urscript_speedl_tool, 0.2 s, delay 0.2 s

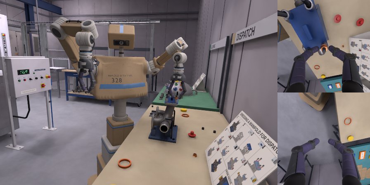R -254 171 818, 0 100 0, 84 0 -54, 24, tips 0 -20 145, 0 20 146. L 245 242 1014, 0 100 0, 85 0 -52, 25, tips 0 21 146, 0 -20 147. Base. Camera 523, 1 22 98, 100 -4 0

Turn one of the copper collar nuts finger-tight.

speedl(in_tool([0.000, 0.000, 0.000, 0.00, 0.00, 0.00]), a=5) # right
rq_move(207) # right
set_thumb([0.000, 0.000, 0.000]) # right
set_index([0.000, 0.000, 0.000]) # right
speedl(in_tool([0.001, 0.002, 0.000, 0.00, 0.00, -2.17]), a=5) # left
rq_move(204) # left
set_thumb([0.000, 0.000, 0.000]) # left
set_index([0.000, 0.000, 0.000]) # left
set_base([0.000, 0.000, 0.00])
